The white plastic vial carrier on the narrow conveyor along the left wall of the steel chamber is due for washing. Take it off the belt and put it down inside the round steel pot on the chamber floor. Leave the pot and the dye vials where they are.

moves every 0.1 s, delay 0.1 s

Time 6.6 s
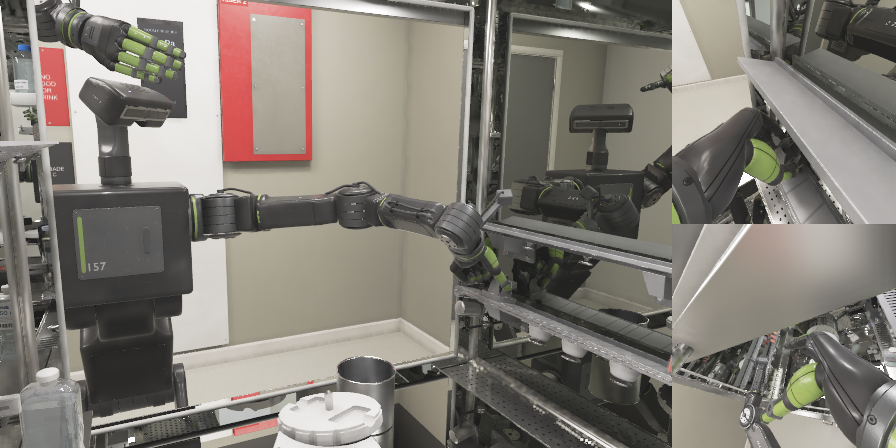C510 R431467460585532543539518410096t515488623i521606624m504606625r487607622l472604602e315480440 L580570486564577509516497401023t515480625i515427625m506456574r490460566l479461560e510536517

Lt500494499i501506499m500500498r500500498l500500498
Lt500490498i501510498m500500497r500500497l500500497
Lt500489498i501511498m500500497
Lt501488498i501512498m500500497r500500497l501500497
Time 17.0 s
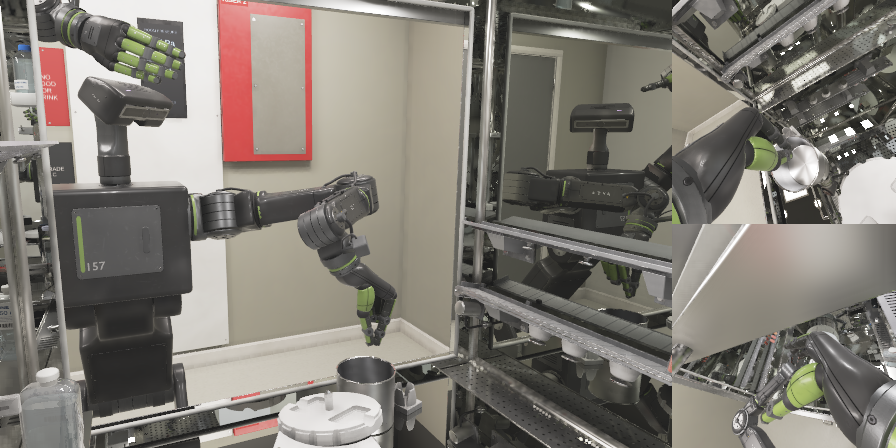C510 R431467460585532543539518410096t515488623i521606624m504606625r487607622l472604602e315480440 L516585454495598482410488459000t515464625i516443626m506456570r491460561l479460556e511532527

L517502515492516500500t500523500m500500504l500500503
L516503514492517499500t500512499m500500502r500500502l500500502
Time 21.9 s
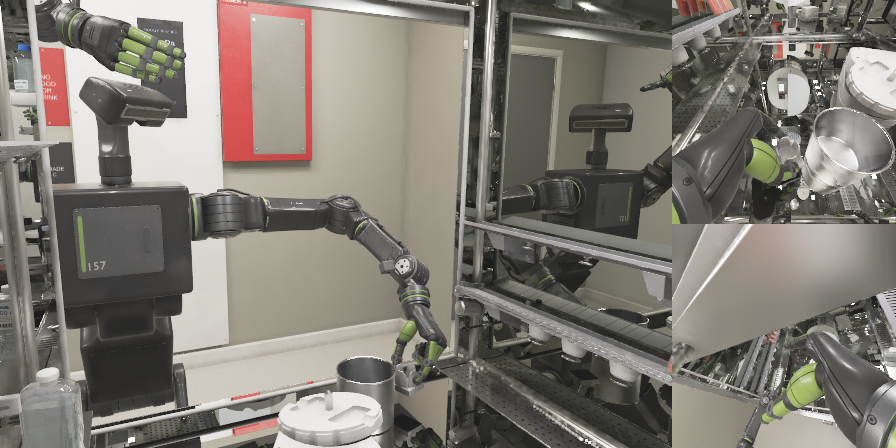C510 R431467460585532543539518410096t515488623i521606624m504606625r487607622l472604602e315480439 L533607468456583464435498576023t515480625i515428625m507456566r490460558l479460553e502548567

L499457499507500495500
L494459497509500494500i501512498m500499498r500499499l500499499
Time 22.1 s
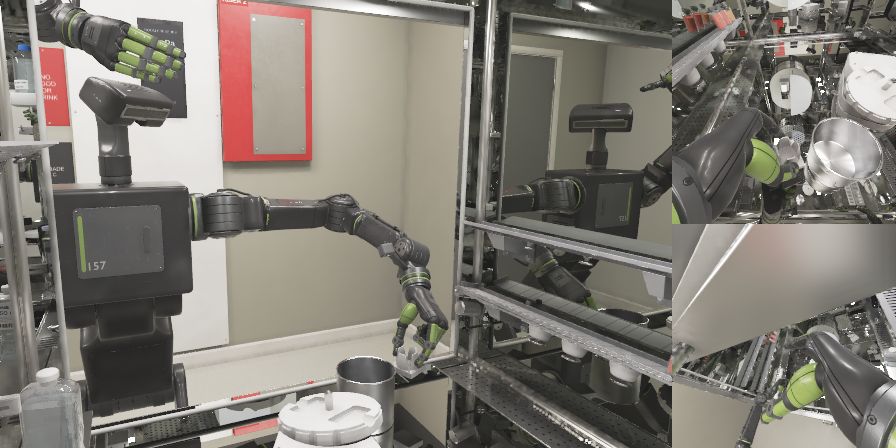C510 R431467460585532543539518410096t515488623i521606624m504606625r487607622l472604602e315480439 L533598468459586468435497576023t515481624i515429625m507456565r490459557l478459552e501547568

L485465492511500493500
L477474486513500491500
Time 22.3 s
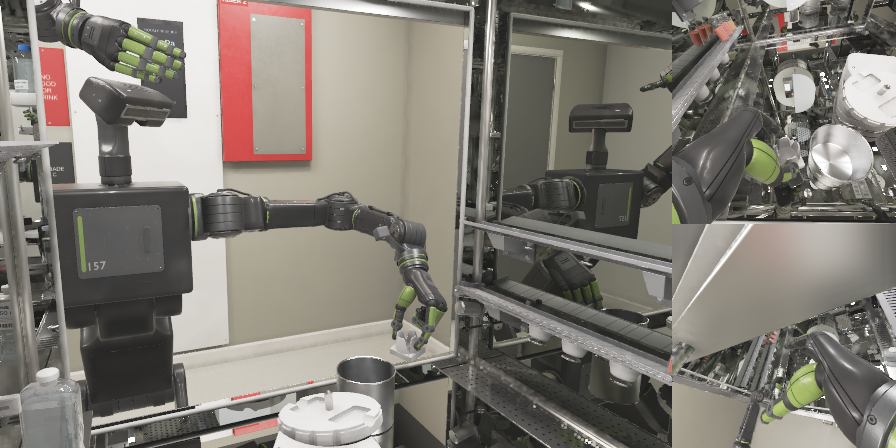C510 R431467460585532543539518410096t515488623i521606624m504606625r487607622l472604602e315480439 L531588467465591477434494575023t515480624i515428626m507455563r490459557l478458551e502546567

L471484482514500490500r500498499
L468491481514500490500
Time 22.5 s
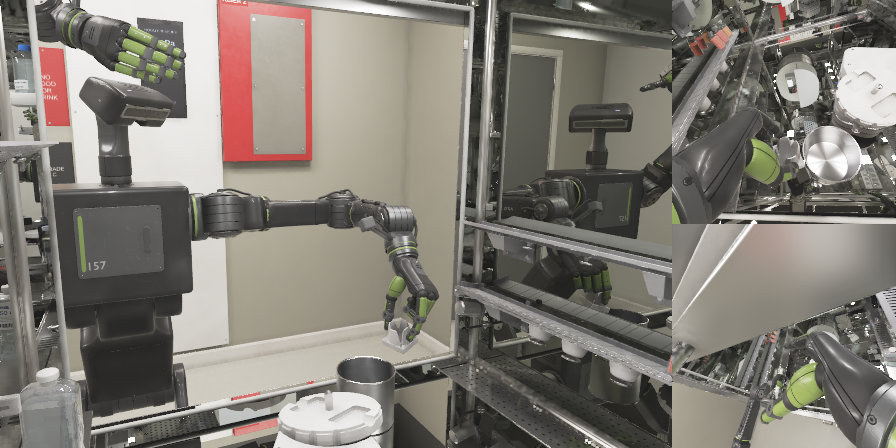C510 R431467460585532543539518410096t515488623i521606624m504606625r487607622l472604602e315480439 L525585464472595487434491574024t515480624i514428626m507455563r490458556l478458551e504544563

L466495481514500490500
L467497481513500491500
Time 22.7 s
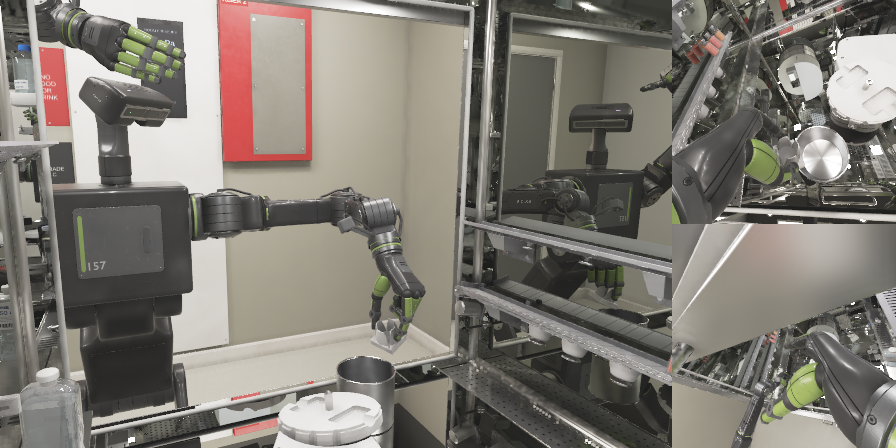C510 R431467460585532543539518410096t515488623i521606624m504606625r487607622l472604602e315480439 L518584461480598497433488573024t516480624i514428626m507455563r490457556l478458551e506542556

L470497483512501492500
L475498487510501493500
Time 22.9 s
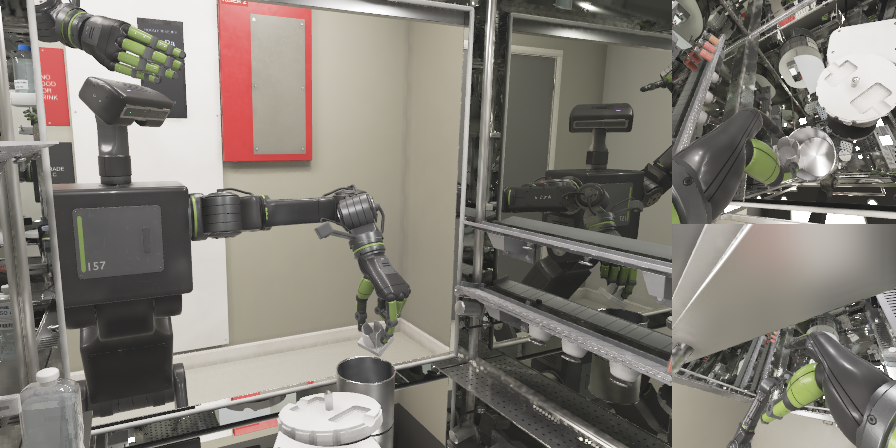C510 R431467460585532543539518410096t515488623i521606624m504606625r487607622l472604602e315480439 L512584457486599506432486572024t516480624i514428626m507455563r490457556l478458551e509540549

L486498493506500496500
hold
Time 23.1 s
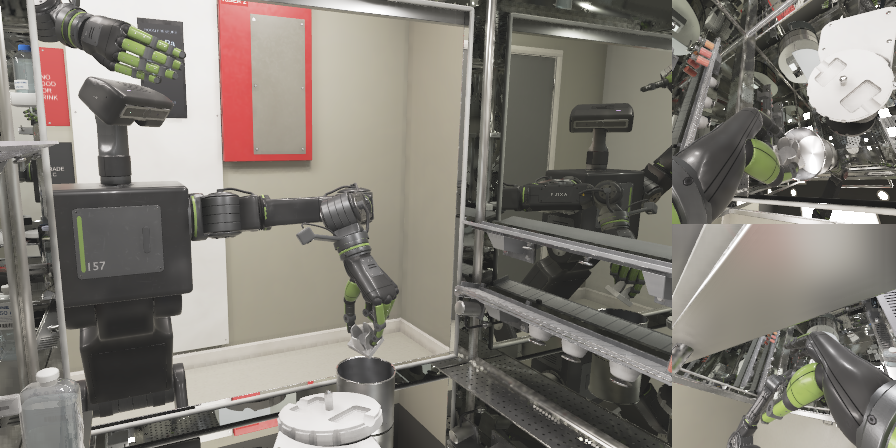C510 R431467460585532543539518410096t515488623i521606624m504606625r487607622l472604602e315480440 L509584455489599511432485571024t516480624i514428626m507455563r490457556l478458551e510539544

L499498501
hold
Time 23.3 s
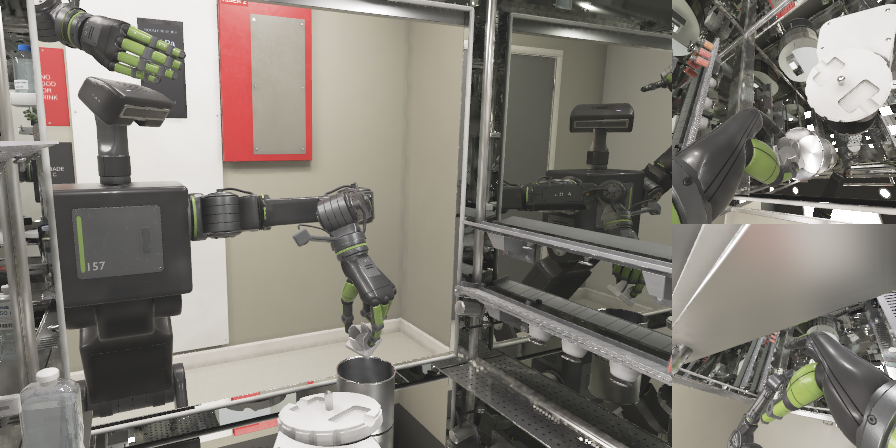C510 R431467460585532543539518410096t515488623i521606624m504606625r487607622l472604602e315480440 L509584456489599511431484571024t516480624i514428626m507455563r490457556l478458551e510539544

L498500501
L498509500t499488498
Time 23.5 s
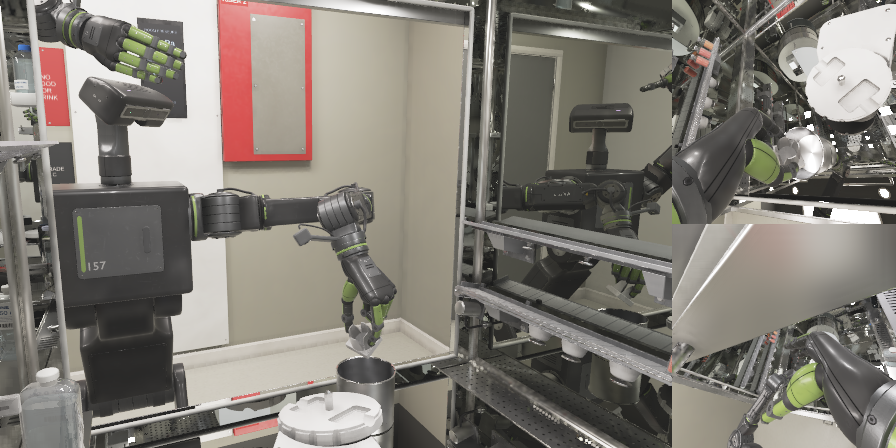C510 R431467460585532543539518410096t515488623i521606624m504606625r487607622l472604602e315480440 L509584456489599511431484571024t516480624i514428626m507455563r490457556l478458551e510539544

L498519501
L498527501
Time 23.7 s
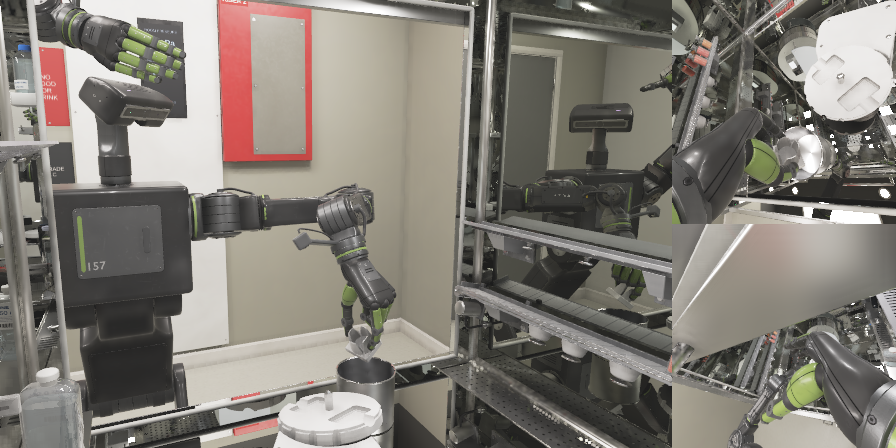C510 R431467460585532543539518410096t515488623i521606624m504606625r487607622l472604602e315480439 L509588456489599511432484571024t515480624i514428626m507455563r490457556l478458551e510540544

L498531502
L498532501
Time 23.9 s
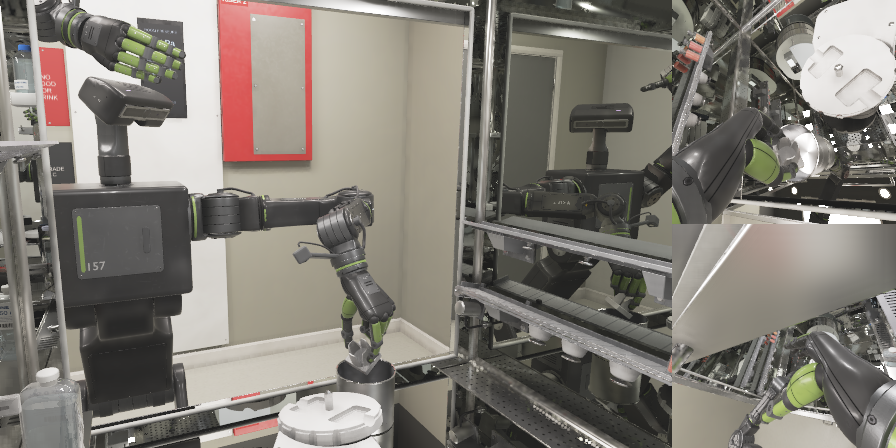C510 R431467460585532543539518410096t515488623i521606624m504606625r487607622l472604602e315480439 L509594456489599511431484571024t514480624i514428626m507455563r490457556l478458551e510541544

L499530501
L499525501
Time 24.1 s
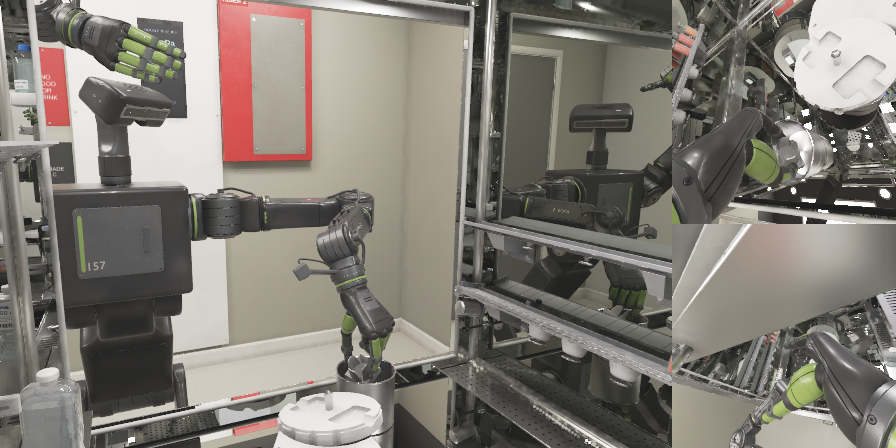C510 R431467460585532543539518410096t515488623i521606624m504606625r487607622l472604602e315480439 L509602456489599511431484571024t514480624i514428626m507455563r490457556l478458551e510543543

L498520501
L498516501
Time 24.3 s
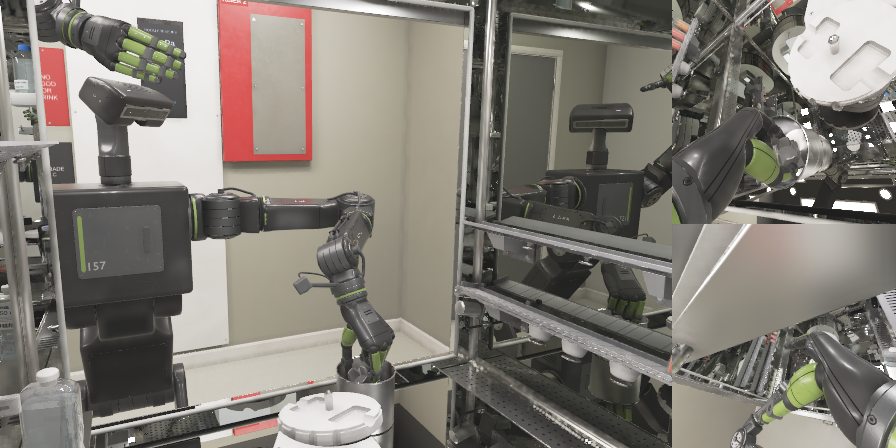C510 R431467460585532543539518410096t515488623i521606624m504606625r487607622l472604602e315480439 L509607456489599511431484571023t514480624i514428626m507455563r490457556l478458551e510544543

L499513501
L499510501500501499500
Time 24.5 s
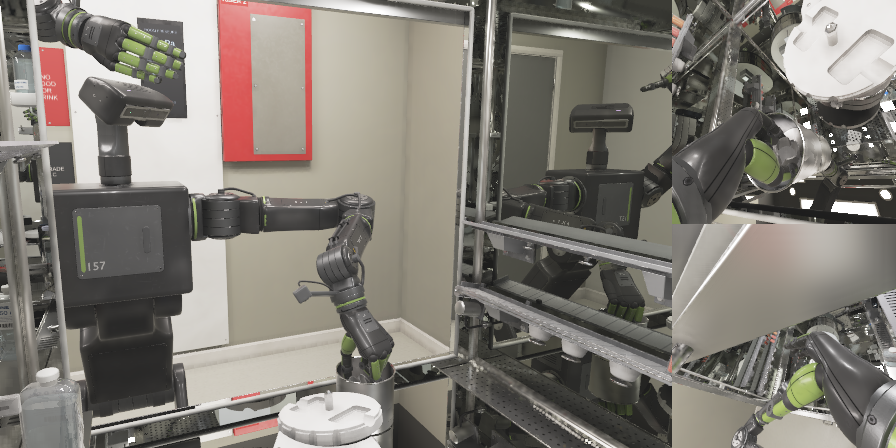C510 R431467460585532543539518410096t515488623i521606624m504606625r487607622l472604602e315480440 L509611456489599511431484571024t514480624i514428626m507455563r490457556l478458551e510544543

L498507501t502488498
L498503500500500500500
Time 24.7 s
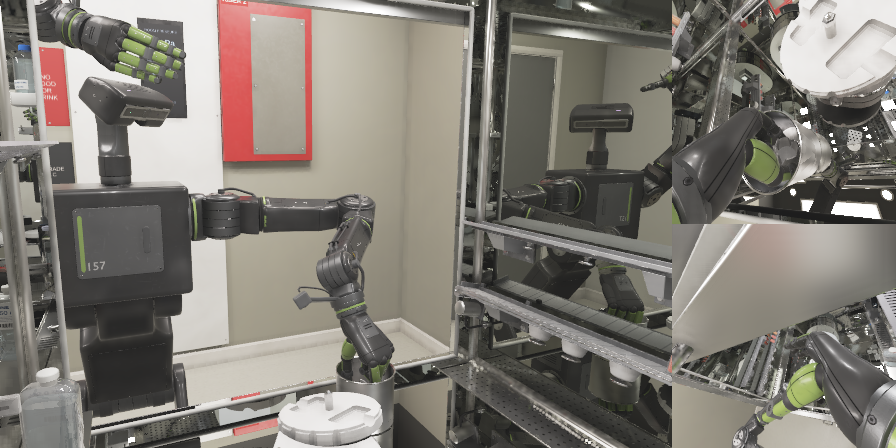C510 R431467460585532543539518410096t515488623i521606624m504606625r487607622l472604602e315480440 L509613456490599511432485571023t514480624i514428626m507455563r490457556l478458551e510545542

hold
hold
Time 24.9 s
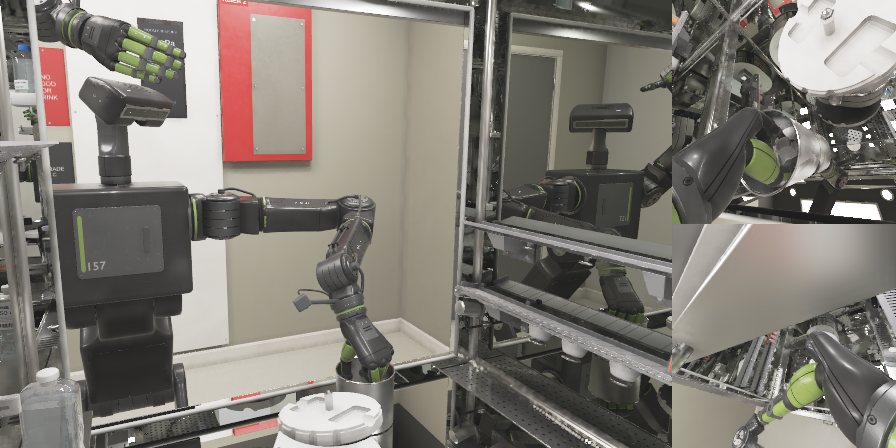C510 R431467460585532543539518410096t515488623i521606624m504606625r487607622l472604602e315480440 L509613456489599511432484571024t515480624i514428626m507455563r490457556l478458551e510545542

hold
Lt500494499i501506499
Lt500501500i500501500
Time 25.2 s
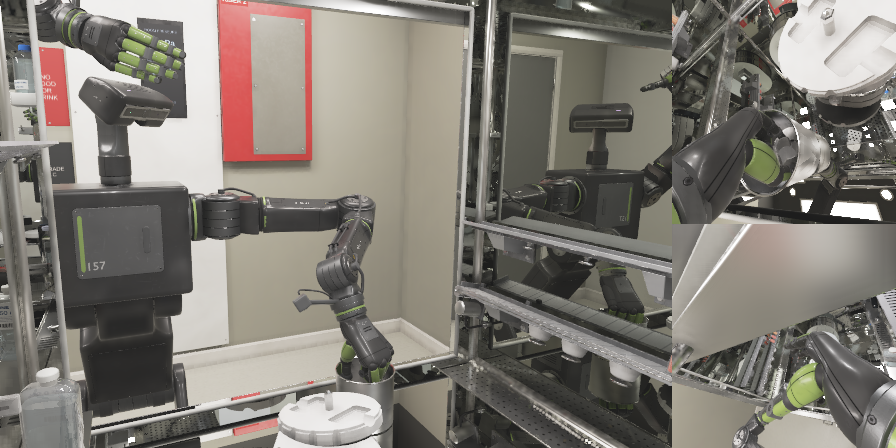C510 R431467460585532543539518410096t515488623i521606624m504606625r487607622l472604602e315480440 L509613456489599511432484571024t515481624i514428626m507455563r490457556l478458551e510545542

Lt500502500i500498500
Lt500503500i500497500
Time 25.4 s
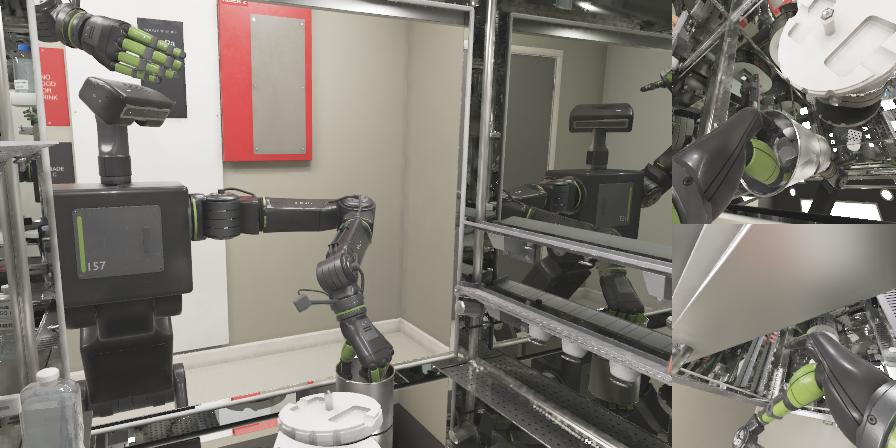C510 R431467460585532543539518410096t515488623i521606624m504606625r487607622l472604602e315480439 L509613456489599511432484571025t515482624i514427626m507455563r490457556l478458551e510545542

hold
hold
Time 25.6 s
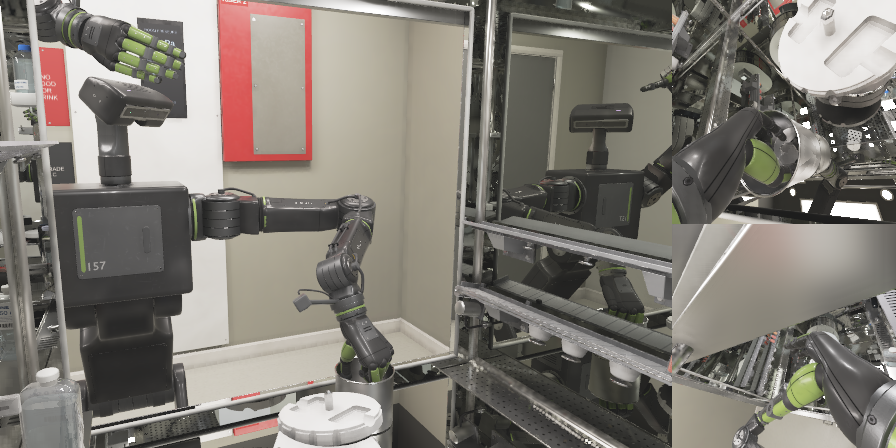C510 R431467460585532543539518410096t515488623i521606624m504606625r487607622l472604602e315480439 L509613456489599511432484571027t515482624i514426626m507455563r490457556l478458551e510545542

Lt500503500
Li500499500
hold
Lt500504500
L499496501
L499491501
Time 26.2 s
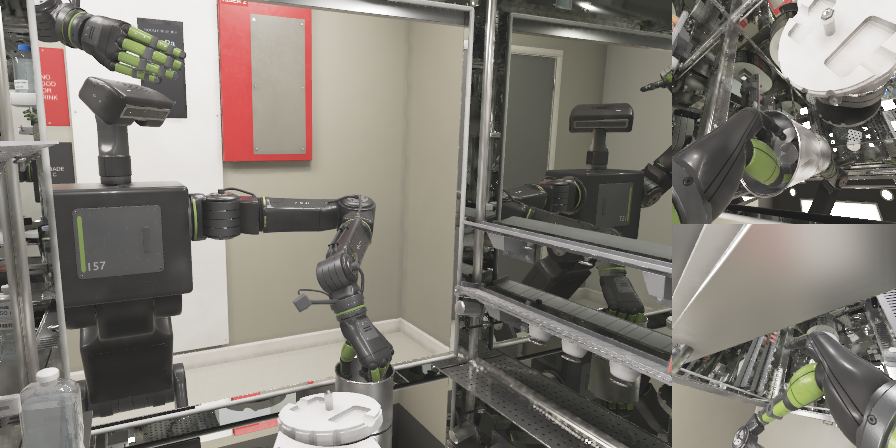C510 R431467460585532543539518410096t515488623i521606624m504606625r487607622l472604602e315480439 L509613456489599512432484571028t515483624i514425626m507455563r490457556l478458551e510545542

L499485500t501504500i500498500
L498479499
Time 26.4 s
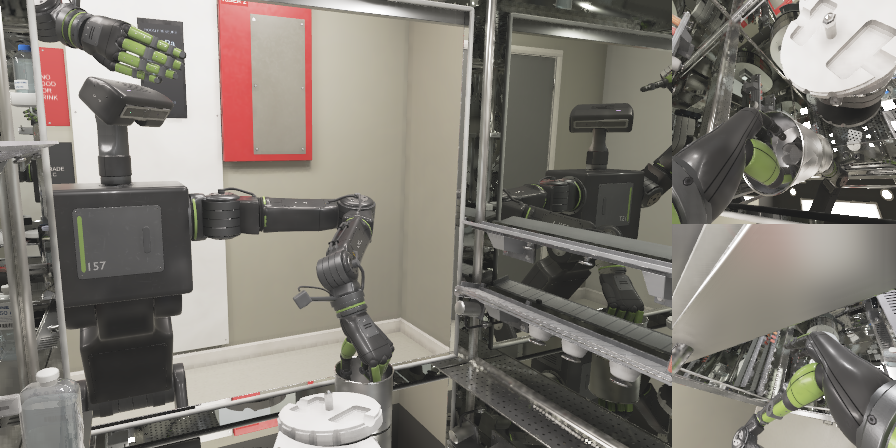C510 R431467460585532543539518410096t515488623i521606624m504606625r487607622l472604602e315480440 L509610456489599511432484571029t515484624i514425626m507455563r490457556l478458551e510544543

L499472499
Re500500500 L499464500e499491503
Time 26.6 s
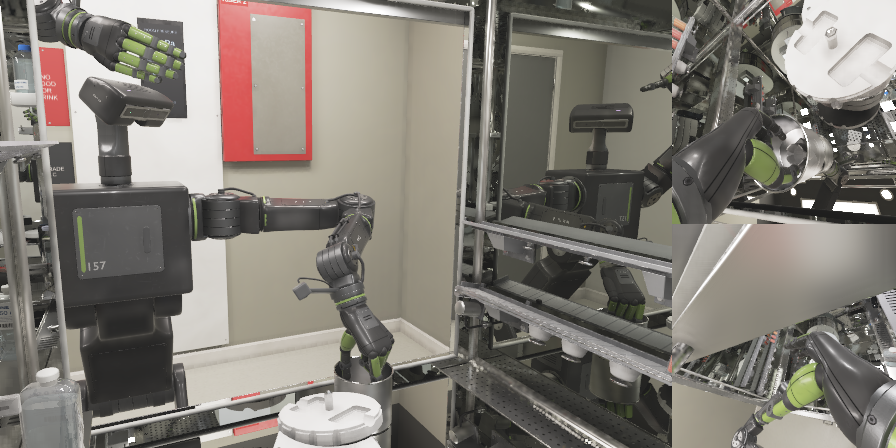C510 R431467460585532543539518410096t515488623i521606624m504606625r487607622l472604602e315480439 L509604456489599511432484571032t516486624i514424626m507455563r490457556l478458551e510543543

L497458502499500499500t500497500m500501504r500502504l501502502
L494454504496500496500m500502507l500501503
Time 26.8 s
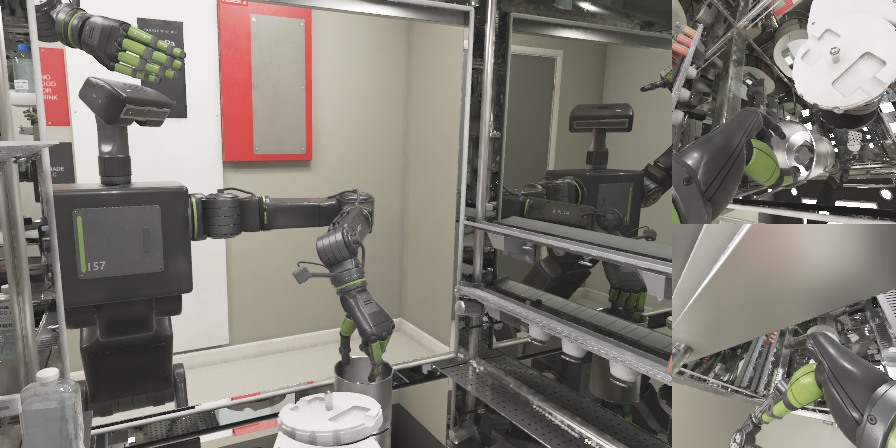C510 R431467460585532543539518410096t515488623i521606624m504606625r487607622l472604602e315480439 L508596456490599510432486571032t516486624i514423626m507456564r490457556l478458552e510541545

L490456508494500493500t499496500m500502508r500502507l501502505
L486460512491500491500i500501499m500500506l500501504
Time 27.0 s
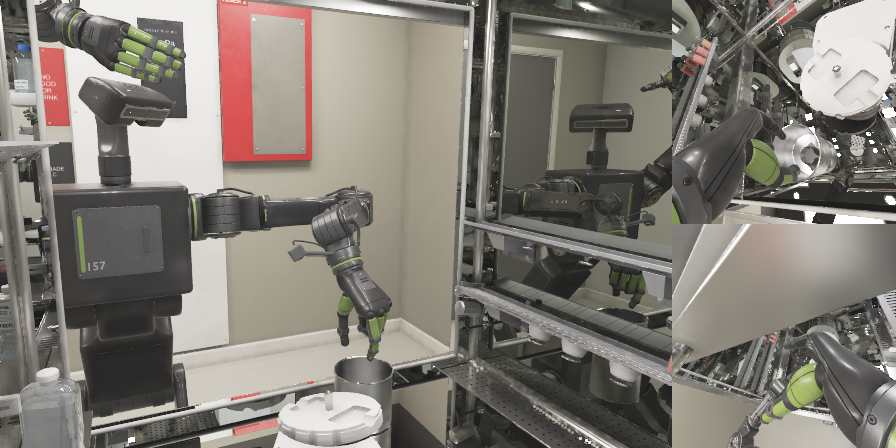C510 R431467460585532543539518410096t515488623i521606624m504606625r487607622l472604602e315480440 L507586457495600506431492572028t516484624i514423626m507457569r490459560l478460554e509541548

L484465514489500489500m500499504
L483471514489500488500m500499503r500500502l500500502
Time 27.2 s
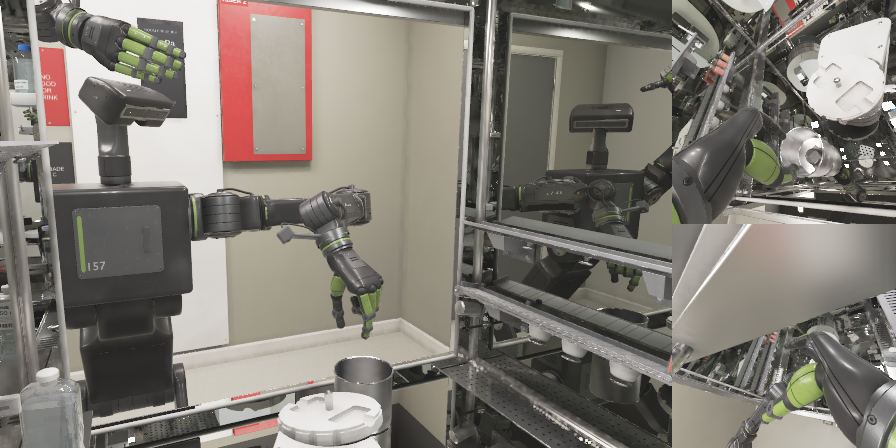C510 R431467460585532543539518410096t515488623i521606624m504606625r487607622l472604602e315480440 L505580459501600500431501572027t515483624i515424625m507457572r490459563l479460556e508541550

L484476513490500489500r500500502
L487481511492500492500l500500502
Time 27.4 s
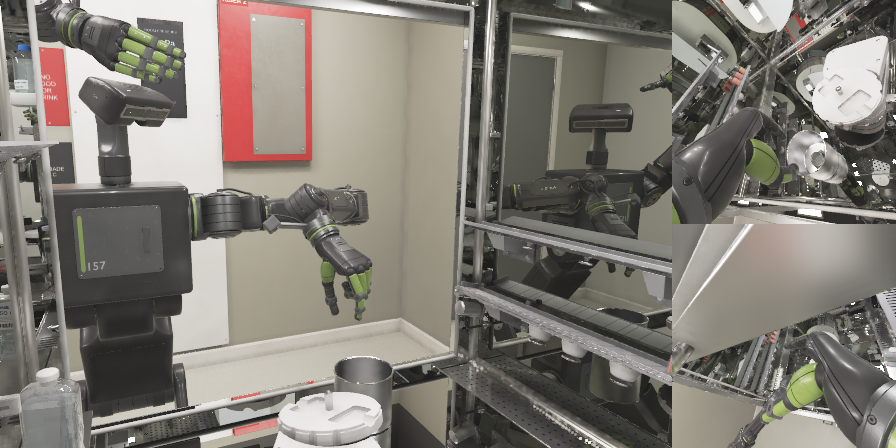C510 R431467460585532543539518410096t515488623i521606624m504606625r487607622l472604602e315480439 L501574463512599490432516571027t515483624i515424625m507456574r490459564l478460558e507542556

L492486507495500495500r500500502
L496494502498500497500
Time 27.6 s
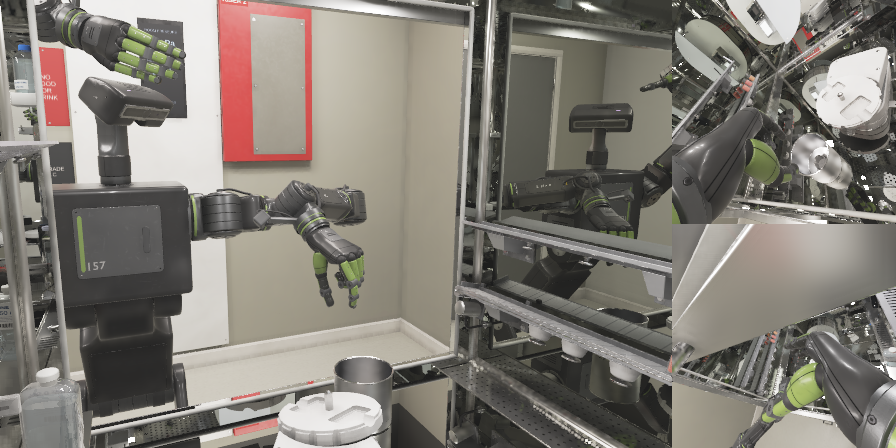C510 R431467460585532543539518410096t515488623i521606624m504606625r487607622l472604602e315480440 L499571465516598485432522570027t515483624i515424625m507456574r490459565l478460559e506542558

hold
hold
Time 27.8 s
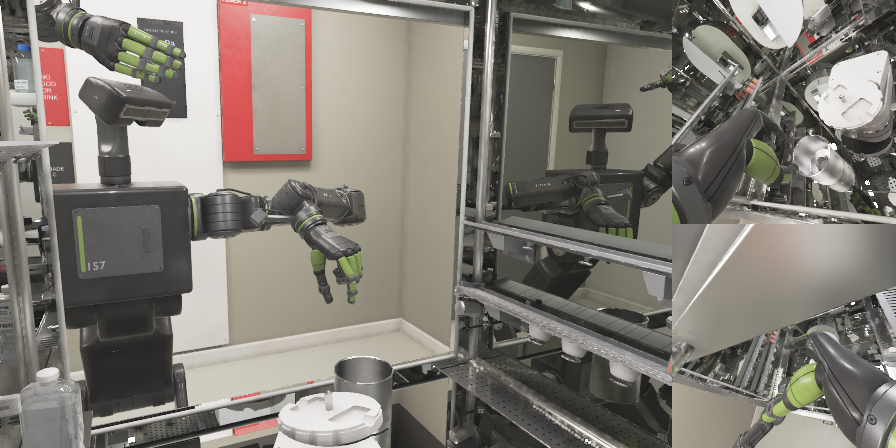C510 R431467460585532543539518410096t515488623i521606624m504606625r487607622l472604602e315480440 L499570465517597485433523570027t515483624i515424625m507456574r490459566l478460559e506542558

L499499500
hold
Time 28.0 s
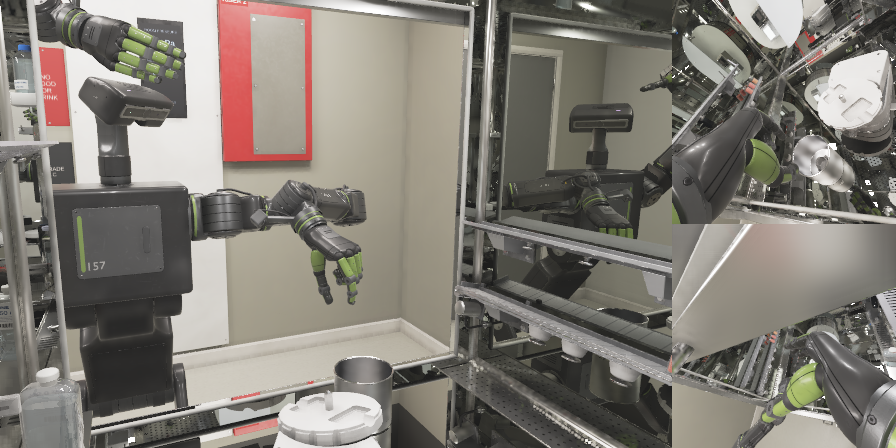C510 R431467460585532543539518410096t515488623i521606624m504606625r487607622l472604602e315480440 L499571464517597485433523570027t515483624i515424625m507456574r490459566l478460559e506542558

hold
hold
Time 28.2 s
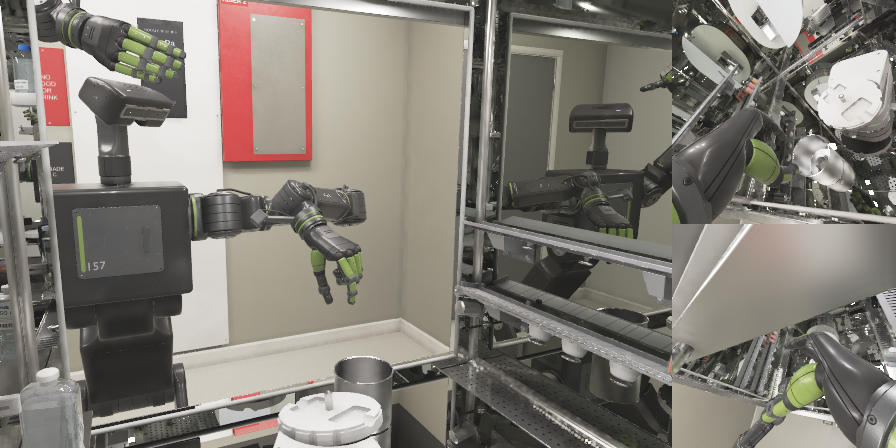C510 R431467460585532543539518410096t515488623i521606624m504606625r487607622l472604602e315480440 L499571465517597485433523570027t515483624i515424625m507456574r490459566l478460559e506542558

hold
hold
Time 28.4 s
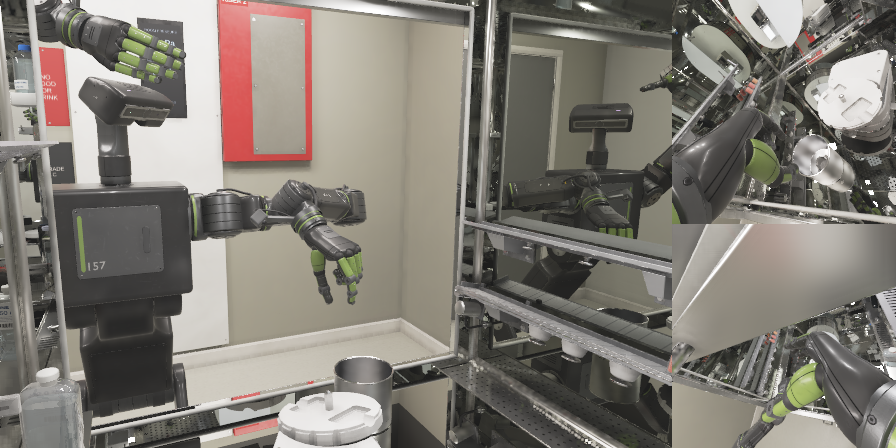C510 R431467460585532543539518410096t515488623i521606624m504606625r487607622l472604602e315480440 L499571465517597485433523570027t515483624i515424625m507456574r490459566l478460559e506542558

hold
hold
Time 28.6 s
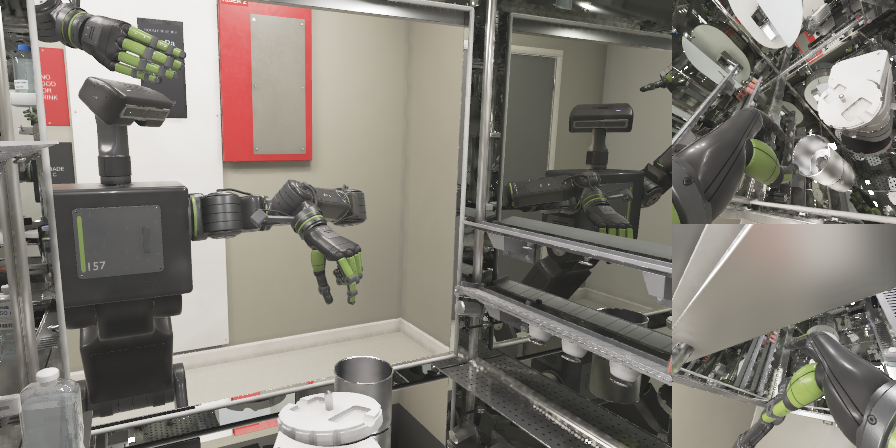C510 R431467460585532543539518410096t515488623i521606624m504606625r487607622l472604602e315480440 L499571465517597485433523570027t515483624i515424625m507456574r490459566l478460559e506542558

done
